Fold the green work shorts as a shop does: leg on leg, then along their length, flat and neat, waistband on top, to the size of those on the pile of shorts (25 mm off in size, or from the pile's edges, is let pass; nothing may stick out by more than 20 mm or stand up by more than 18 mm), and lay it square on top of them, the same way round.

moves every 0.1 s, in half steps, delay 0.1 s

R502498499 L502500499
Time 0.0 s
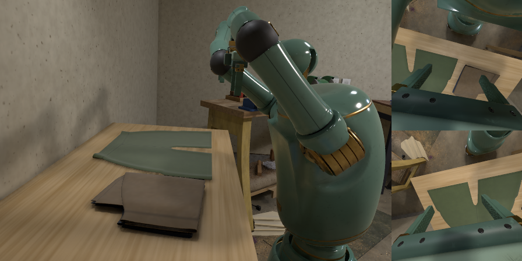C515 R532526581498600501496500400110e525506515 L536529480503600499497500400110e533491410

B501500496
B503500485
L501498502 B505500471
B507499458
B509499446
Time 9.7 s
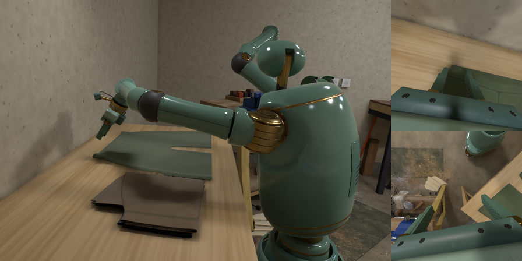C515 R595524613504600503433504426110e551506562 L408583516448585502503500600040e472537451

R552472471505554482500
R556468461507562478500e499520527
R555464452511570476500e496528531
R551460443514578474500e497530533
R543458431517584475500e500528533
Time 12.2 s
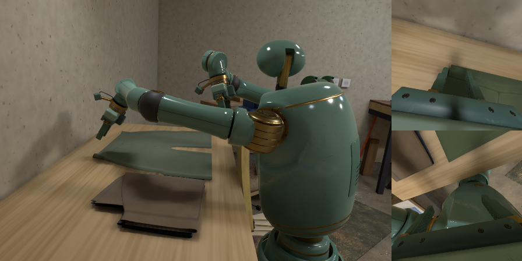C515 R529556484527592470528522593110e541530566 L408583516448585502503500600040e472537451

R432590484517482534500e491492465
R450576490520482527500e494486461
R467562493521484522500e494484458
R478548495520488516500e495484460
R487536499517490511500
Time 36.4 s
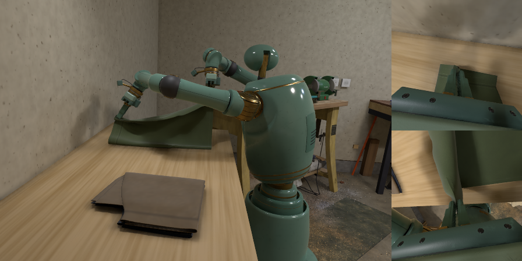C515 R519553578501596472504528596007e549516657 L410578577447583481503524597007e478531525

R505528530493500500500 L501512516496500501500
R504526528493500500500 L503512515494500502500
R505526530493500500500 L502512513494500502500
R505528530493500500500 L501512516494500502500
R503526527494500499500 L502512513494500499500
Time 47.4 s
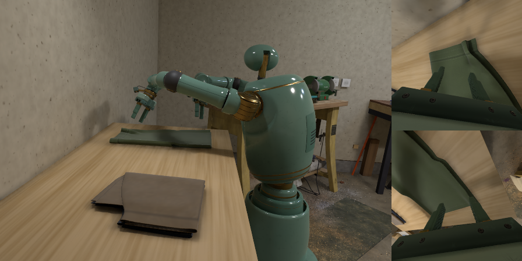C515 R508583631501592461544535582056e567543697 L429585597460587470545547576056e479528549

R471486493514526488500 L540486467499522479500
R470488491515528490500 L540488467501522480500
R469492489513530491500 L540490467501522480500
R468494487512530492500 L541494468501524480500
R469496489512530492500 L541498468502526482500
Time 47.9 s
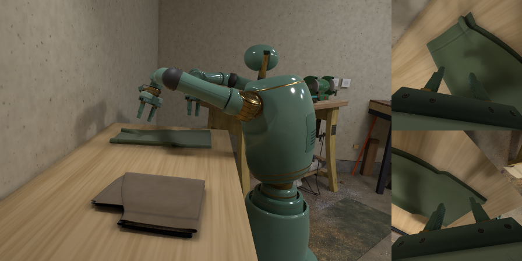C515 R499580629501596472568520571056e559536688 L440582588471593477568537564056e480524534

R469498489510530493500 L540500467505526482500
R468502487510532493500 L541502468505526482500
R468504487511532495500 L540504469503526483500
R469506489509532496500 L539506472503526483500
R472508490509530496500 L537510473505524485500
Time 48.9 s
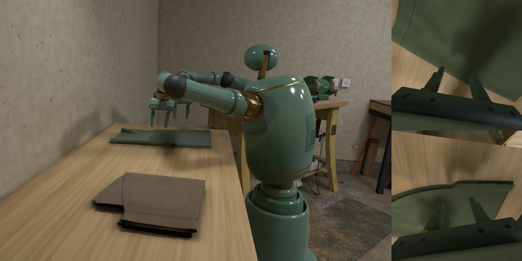C515 R483584623500599489597502524056e546533666 L461587574491599495596510524056e484529507

R480516491504522499500 L530516483505522492500
R484516494504522499500 L526516485505520492500
R485516495507520500500 L526516485505518492500
R485514495507518500500 L526514488503518493500
R488512493504516499500 L524512489504516495500
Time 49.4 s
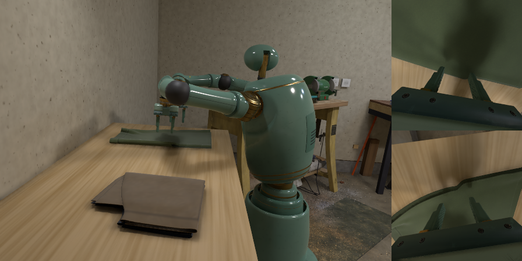C515 R478589621500600495600500504056e543536658 L469592569497600501600503505056e486533499

R490512495504516499500 L520512490504514495500
R491510497503514501500 L518510491502512496500
R495506496503508501500 L511506495501508497500
R499500498
R500498500
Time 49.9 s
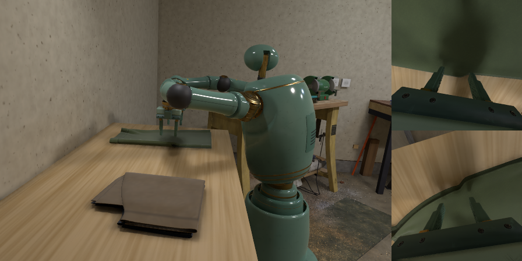C515 R475592620500600498600500493056e541538652 L473594567500600503600500495056e488536495

hold
hold
hold
L499500498
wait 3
R500506500 L500506500
R500514500 L500514500
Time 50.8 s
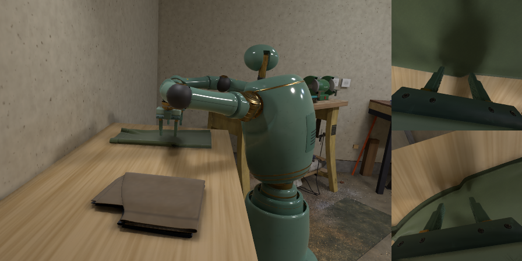C515 R475592620500600498600500493056e541538651 L473594567500600503600500494056e488536495

R500520500 L500518500
R500520500498500501500 L502518499
R500522500 L502520499
R498522501 L502522499
R500520500 L500518500500498500500
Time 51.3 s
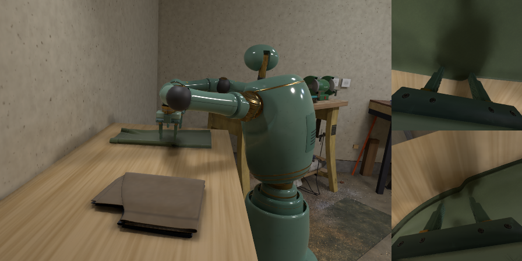C515 R475597621499600497600500493056e541541652 L473599567500600503600500495056e488537495

R500514500 L500514500
R500506500 L500508500500500500500
hold
hold
R502500499 L503498501
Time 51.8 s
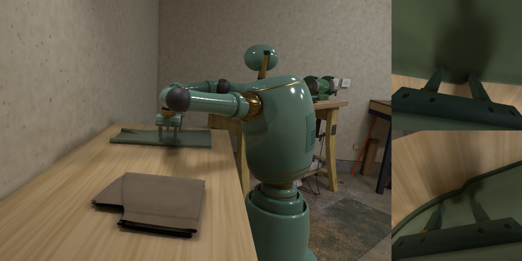C515 R474600621499600497600500493056e541543652 L473603567501600503600499495056e487539495

hold
R500502500 L502502499
R500504500 L502504499
R502506499 L500506500
R503506501 L500506500
R501506502 L502504499
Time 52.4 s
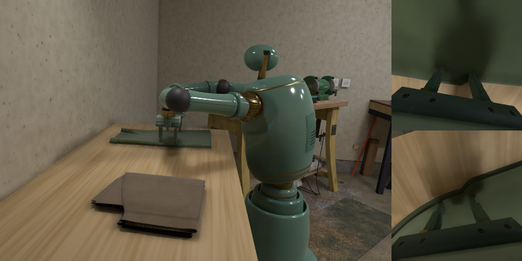C515 R474602620499600497600500493056e541544652 L473604567501600503600499495056e487539495

R500504500 L502504499
R502504499 L502506499
R502506499 L501506502
R500506500 L501504502
R500506500 L500506500
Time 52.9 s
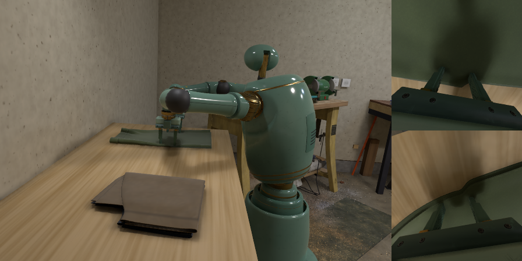C515 R474603621499600497600500493056e541545652 L473605567501600503600499495056e487540495

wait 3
L502506499
hold
hold
R502506499500500500495 L500506500500500500495
hold
R500506500
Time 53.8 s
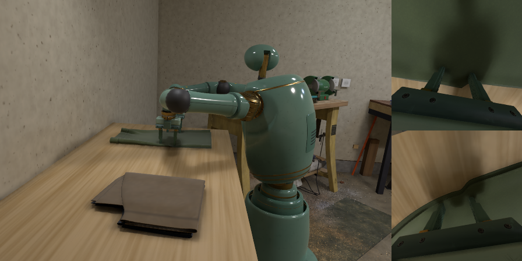C515 R475603621499600497600501493051e541545652 L473606567500600503600500495052e487540495

hold
R500506500500500500494 L502504499500500500494
hold
L500506500
hold
R500506500500500500495 L500506500499500498495
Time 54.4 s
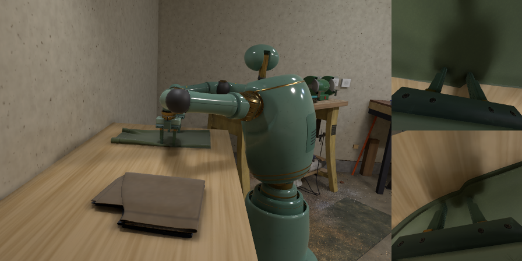C515 R475603621499600497600501493046e541545652 L473606567500600503600500495046e487540495

hold
hold
hold
R500506500500500500494 L500506500500500500494
hold
hold
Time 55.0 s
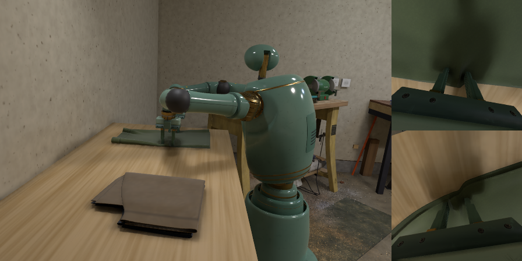C515 R475603621499600497600501493037e541545652 L473606567501600503600499495037e487540496

hold
R497508499500500500494 L502506499500500500494
hold
R500506500
L499508498
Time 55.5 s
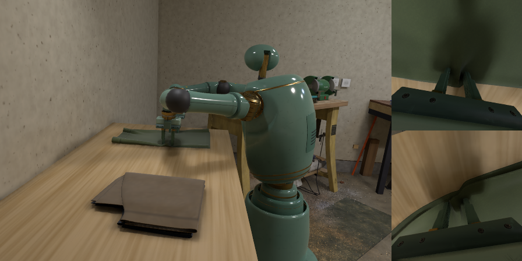C515 R475603621499600497600501493032e541545652 L473606567500600503600500495032e487540496

R500506500500500500494 L499506498500500500494
hold
hold
hold
R498508501500500500494 L500508500499500498494
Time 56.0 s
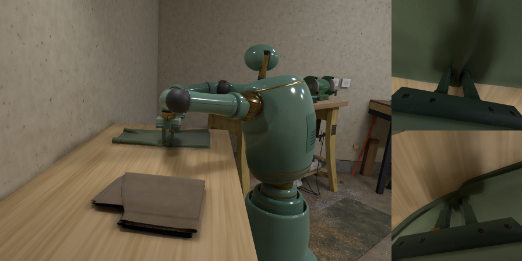C515 R475603621499600497600501493026e541545652 L473606567500600503600500495027e487540495

hold
R498506501 L499506498500500500500
hold
R499506498501500502494 L502508499500500500494
hold
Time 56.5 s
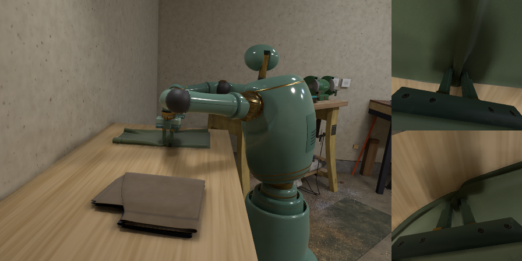C515 R475603621499600497600500493021e541545652 L473606567501600503600500495022e487540495

L501506497
hold
R500508500500498500494 L500506500499500498494
hold
R498506501 L500508500
hold
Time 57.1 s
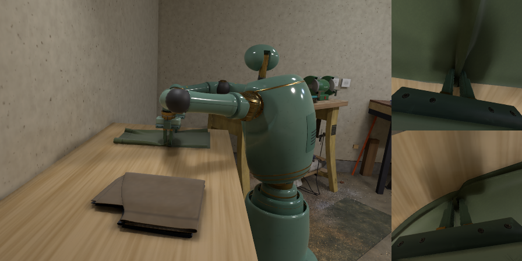C515 R475603621499600497600501493013e541545652 L473606567501600503600499495014e487540496

R500508500500500500495 L501506497500500500493
hold
R498506501
hold
R500508500500502500495 L500508500500500500495
hold
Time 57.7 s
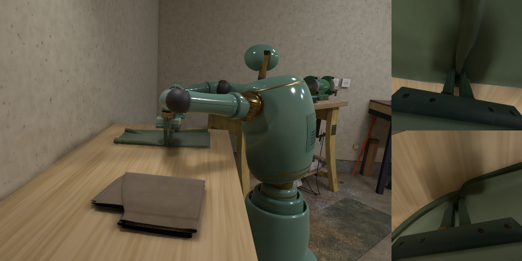C515 R475603621499600497600501494010e541545652 L473606567501600503600500495011e487540495

R500506500
L499506498
hold
R500508500502500499490
hold
R498506501
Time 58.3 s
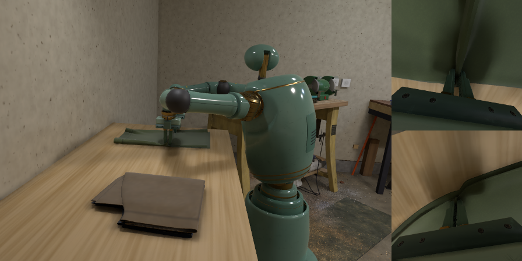C515 R475603620499600498600501493004e541545652 L473606567500600503600500495011e487540495

hold
hold
R500502500 L502504499
R500498500 L501500497
R498494501 L499494498
R501488502 L502488499
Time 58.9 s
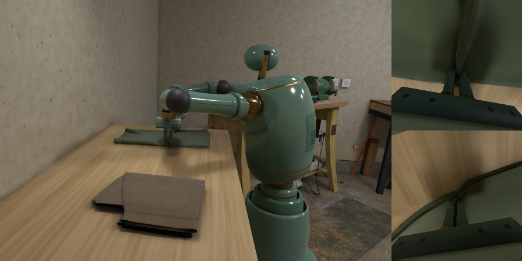C515 R475603620499600498600501493004e541544652 L473606567500600503600500495011e487540495

R501484502 L502484499
R501482502 L502482499
R502482499 L500482500
R502480499 L500482500
R500480500 L502482499
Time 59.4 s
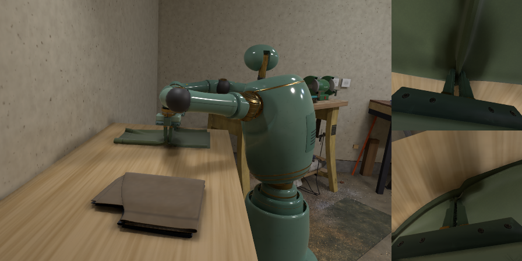C515 R474599621499600498600501493004e541542652 L473602567500600503600500495011e488539495

R502482499 L502482499
R503486501 L500484500
R501488502 L500486500
R500490500 L502490499
R502492499 L502492499
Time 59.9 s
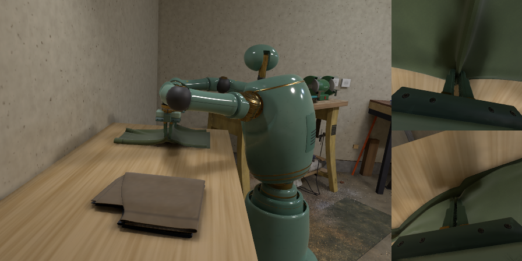C515 R475595621499600498600501493004e541539652 L473598567501600503600500495011e488537495

hold
R501498502
hold
hold
hold
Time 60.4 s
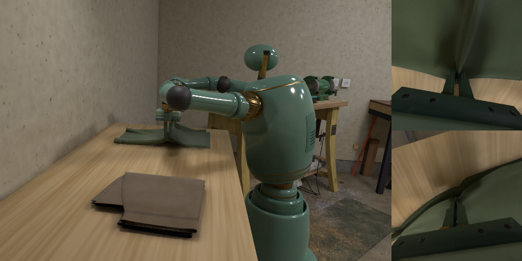C515 R474594621499600498600501493004e541539651 L473596567501600503600500495010e488537495

R502500499500500500516
R502502499500500500536
R500504500
R500504500500500500516
R502504499
R502502499498498501508
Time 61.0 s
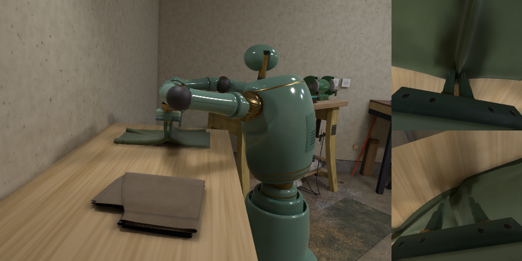C515 R474594621499600498600501493056e541539651 L473596567501600503600500495010e488537495

R501500502496496501500
R502498503493494500500
R501498504492492498500
R501498504490492499500
R502498503488490500500
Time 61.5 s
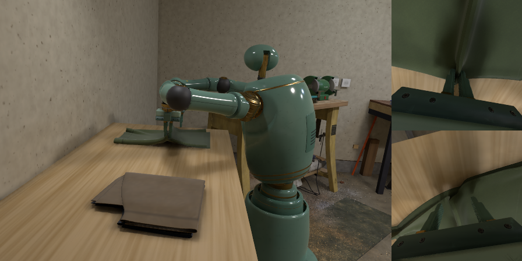C515 R474595621500600493600500497064e541540653 L473596567501600503600500495010e488537495

R502498503486488500500
R501498504484488498500
R502500506484488498500
R502502506486488500500
R502504506486488500500
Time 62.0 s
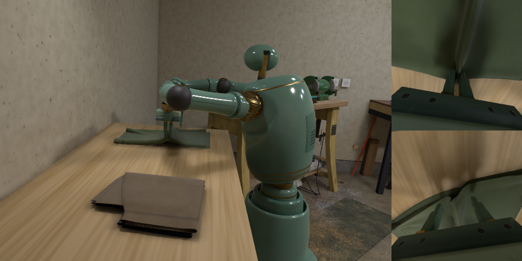C515 R474595623502598480600500508064e542542657 L473596567501600503600500495010e488537495

R502506506486488497500
R502508506486488497500
R502510506487490499500
R502510506490492499500
R501510504492492498500
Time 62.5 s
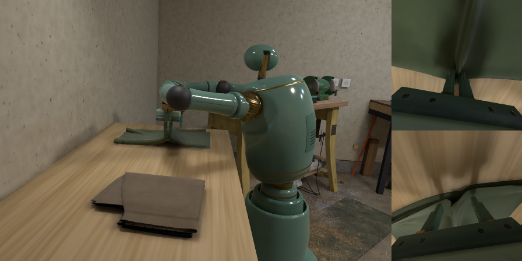C515 R474597625506595468598500519064e542546659 L473596567501600503600500495010e488537495

R501510504492492498500
R502510503492494498500
R502506503494496499500
R501502502497498499500
hold
